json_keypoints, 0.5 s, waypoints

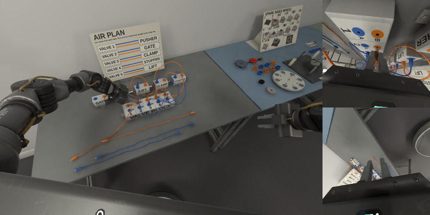R 471 -344 248, 41 28 -87, -89 -6 -45, 22. L 651 240 72, 23 -67 -71, 95 32 0, 11. Base. Camera 123 10 748, 59 8 -81, 14 -99 0
{"right": {"points": [421.3, -378.1, 352.1, 489.9, -342.9, 257.7, 452.1, -345.3, 238.8]}, "left": {"points": [623.3, 319.7, 157.5, 665.8, 244.8, 72.4, 636.1, 234.7, 72.3]}, "base": [0.0, 0.0, 0.000]}

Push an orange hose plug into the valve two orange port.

{"right": {"points": [421.6, -378.3, 351.8, 490.2, -343.1, 257.4, 452.4, -345.5, 238.5]}, "left": {"points": [623.2, 319.7, 144.1, 660.6, 243.1, 59.0, 641.2, 236.5, 58.9]}}
